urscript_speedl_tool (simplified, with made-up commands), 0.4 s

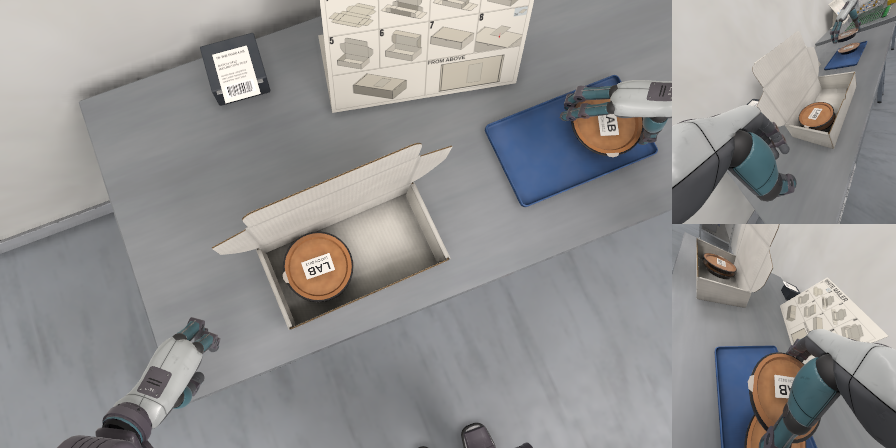R 530 944 370, -1 100 2, -94 -2 35, 119, tips 22 -17 149, 30 137 150, 6 135 152. L -225 886 -74, 10 99 4, -27 7 -96, 37, tips 21 -29 153, 30 -87 155, 6 -87 154. Base. Camera 1079, 0 98 18, 100 0 0

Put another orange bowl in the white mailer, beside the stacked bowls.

right: speedl(in_tool([0.215, 0.140, -0.013, -0.01, 0.00, -0.06]), a=5)
right: rq_move(4)
right: set_thumb([-0.002, -0.009, -0.003])
right: set_index([-0.002, 0.003, -0.002])
right: set_middle([0.000, 0.000, 0.000])
left: speedl(in_tool([0.000, 0.000, 0.000, 0.00, 0.00, 0.00]), a=5)
left: rq_move(175)
left: set_thumb([0.000, 0.000, 0.000])
left: set_index([0.000, 0.000, 0.000])
left: set_middle([0.000, 0.000, 0.000])
set_base([0.000, 0.000, 0.000])
